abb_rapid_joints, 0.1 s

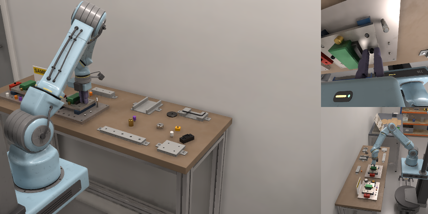R joints 8 43 42 109 -54 52 -134, 513 178 59, 0 0 -100, -4 -100 0, 13. Torso joints 530. Base. Camera -611 -850 743, 78 45 -43, 50 -87 0
MoveAbsJ [8.2,42.5,42.5,109.0,-54.5,51.9,-134.2], vmax, fine, tool0;
g_MoveTo 12.6;
Set_torso [529.9];
Set_base [0.0,0.0,0.0];

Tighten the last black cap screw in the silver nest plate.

MoveAbsJ [8.1,42.7,42.3,109.1,-54.6,51.6,-133.9], vmax, fine, tool0;
